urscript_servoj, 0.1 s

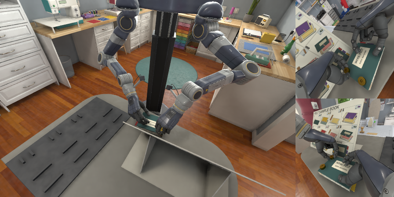R joints 85 30 -120 107 23 -29 57, 442 -26 42, 12 70 -71, 99 -5 12, 41, tips 15 20 125, 24 77 125, 6 75 125, -10 40 66, -21 39 59. L joints 41 67 -100 93 57 -46 14, 499 58 42, 0 0 -100, -70 71 0, 13, tips 16 -32 124, 23 -62 125, 6 -59 125, -10 -40 61, -21 -40 55. Torso joints 523. Base. Camera 883 -3 597, -73 -5 -69, -14 99 7
servoj([1.4807, 0.5317, -2.0971, 1.8590, 0.3940, -0.5114, 0.9950]) # right
rq_move(147) # right
set_thumb([0.015, 0.020, 0.125]) # right
set_index([0.024, 0.077, 0.125]) # right
set_middle([0.006, 0.075, 0.125]) # right
set_ring([-0.010, 0.040, 0.066]) # right
set_little([-0.021, 0.039, 0.059]) # right
servoj([0.7093, 1.1637, -1.7427, 1.6162, 1.0020, -0.8023, 0.2478]) # left
rq_move(219) # left
set_thumb([0.016, -0.032, 0.124]) # left
set_index([0.023, -0.062, 0.125]) # left
set_middle([0.006, -0.059, 0.125]) # left
set_ring([-0.010, -0.040, 0.061]) # left
set_little([-0.021, -0.040, 0.055]) # left
set_torso([0.523])
set_base([0.000, 0.000, 0.0000])

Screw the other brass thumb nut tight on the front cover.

servoj([1.4842, 0.5173, -2.1082, 1.8369, 0.3759, -0.5121, 0.9930]) # right
rq_move(128) # right
set_thumb([0.010, 0.014, 0.124]) # right
set_middle([0.005, 0.076, 0.126]) # right
set_ring([-0.010, 0.041, 0.066]) # right
servoj([0.6909, 1.2136, -1.7416, 1.5024, 1.4194, -0.7679, -0.3318]) # left
rq_move(255) # left
set_thumb([0.016, -0.041, 0.121]) # left
set_index([0.023, -0.057, 0.124]) # left
set_middle([0.005, -0.054, 0.122]) # left
set_ring([-0.010, -0.041, 0.058]) # left
set_little([-0.021, -0.040, 0.053]) # left
set_torso([0.522])
set_base([0.000, 0.000, -0.0001])
